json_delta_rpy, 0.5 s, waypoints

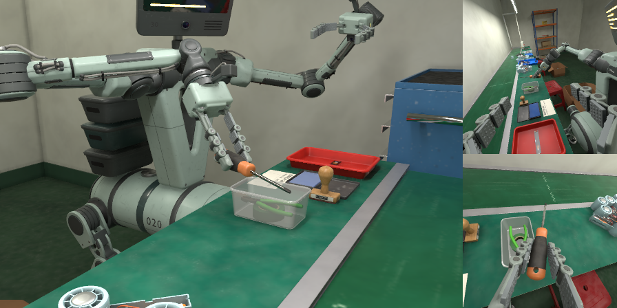R 481 -358 119, 63 -28 -72, -39 -92 1, 32. L 499 116 339, -14 -95 -28, -99 11 9, 116. Camera 871 -1003 335, -50 82 -27, 85 52 1

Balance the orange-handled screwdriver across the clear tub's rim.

{"right": {"position": {"x": 8.0, "y": 30.1, "z": -2.8}, "rotation": {"roll": 0.4, "pitch": -0.1, "yaw": 19.3}, "grip": 0.17}, "left": {"position": {"x": 0.0, "y": 0.1, "z": 0.0}}}
